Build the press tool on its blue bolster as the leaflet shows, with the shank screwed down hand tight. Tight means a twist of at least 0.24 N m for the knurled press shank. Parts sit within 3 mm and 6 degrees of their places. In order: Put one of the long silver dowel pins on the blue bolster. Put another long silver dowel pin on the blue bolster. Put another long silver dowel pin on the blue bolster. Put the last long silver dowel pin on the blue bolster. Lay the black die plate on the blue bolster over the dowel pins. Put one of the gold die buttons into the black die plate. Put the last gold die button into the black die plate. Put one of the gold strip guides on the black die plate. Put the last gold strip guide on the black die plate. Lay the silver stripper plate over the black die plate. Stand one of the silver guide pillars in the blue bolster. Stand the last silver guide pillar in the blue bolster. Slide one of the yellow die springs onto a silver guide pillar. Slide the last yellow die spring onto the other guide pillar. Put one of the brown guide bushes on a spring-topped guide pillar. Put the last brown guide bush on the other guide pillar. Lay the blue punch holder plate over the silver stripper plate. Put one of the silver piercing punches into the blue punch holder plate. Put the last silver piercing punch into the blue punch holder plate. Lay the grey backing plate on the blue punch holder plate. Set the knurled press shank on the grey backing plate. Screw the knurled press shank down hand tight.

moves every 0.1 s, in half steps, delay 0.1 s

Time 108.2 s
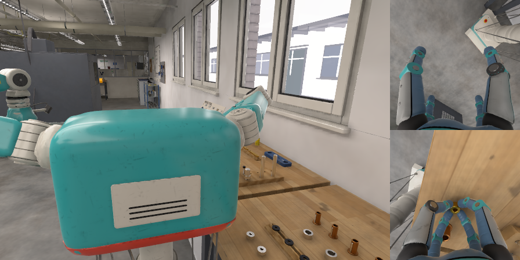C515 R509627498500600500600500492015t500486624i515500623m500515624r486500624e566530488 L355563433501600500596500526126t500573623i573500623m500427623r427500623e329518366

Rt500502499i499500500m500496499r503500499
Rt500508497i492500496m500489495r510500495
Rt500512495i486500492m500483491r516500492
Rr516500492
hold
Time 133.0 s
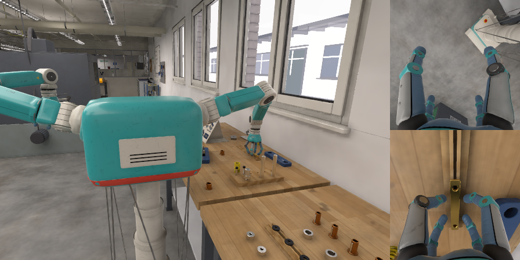C515 R592626583500600500587500451046t500470623i530500623m500530623r470500623e583527527 L334563507501600500596500528126t500573623i573500623m500427623r427500623e309518439

Rt500504500i496500500m500495500r503500500
R500498500i495500500r504500500
Rt500505500i495500500m500494500
Rt500505500i495500500m500494500r504500500
Rt500504500i495500500m500494500r504500500
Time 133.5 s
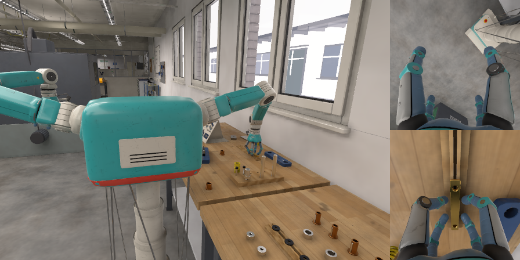C515 R592626583500600500587500451035t500476623i525500623m500524623r474500623e583527527 L334563507501600500596500528126t500573623i573500623m500427623r427500623e309518439

Rt500504500i495500500m500494500r504500500
Rt500504501i495500500m500494500r504500501
Rt500504501i495500500m500494500r504500501
Rt500505500i495500500m500494499r505500500
Rt500501499i494500499m500499499r506500499
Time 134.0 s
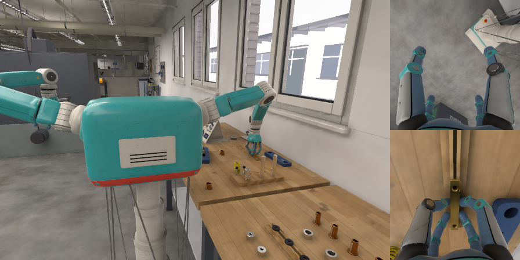C515 R592626583500600500587500451024t500481624i519500624m500518624r479500624e583527527 L334563507501600500596500528126t500573623i573500623m500427623r427500623e309518439

Rt500503499i497500499m500496499r503500499
Rt500510496i489500494m500487494r511500495
Rt500516492i480500489m500478488r519500490
Rt500519490i475500485m500474484r524500486
Ri477500486
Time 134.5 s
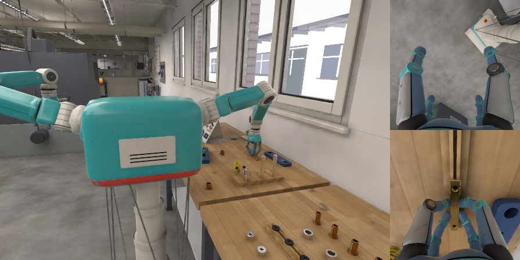C515 R592626583500600500587500451019t500483623i516500623m500515623r482500622e583527527 L334563507501600500596500528126t500573623i573500623m500427623r427500623e309518439

hold
hold
R496474499
R486452500500502500500
R454454498500506500500
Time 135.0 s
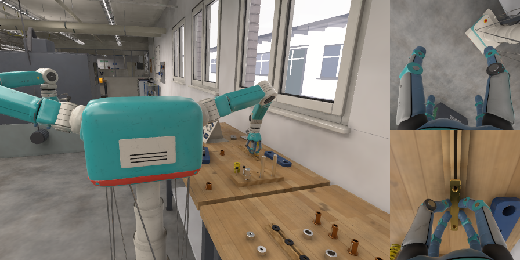C515 R590621584500600500587500451019t500483623i516500622m500515623r482500622e584525524 L334563507500600499596500528126t500573623i573500623m500427623r427500623e309518439

R420470494498510500500
R399480495498512500500
R395486496500512500500
R393488496500510500500
R391490495500512500500
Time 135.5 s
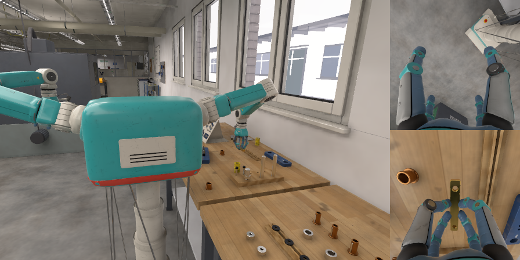C515 R565616582501600499582499443019t500483623i516500622m500515623r482500622e584523524 L334563507500600500596500528126t500573623i573500623m500427623r427500623e309518439

R393490496500512502500
R393490496500512502500
R393490496500512500500
R393488496500510500500
R397488494500510502500e462494552
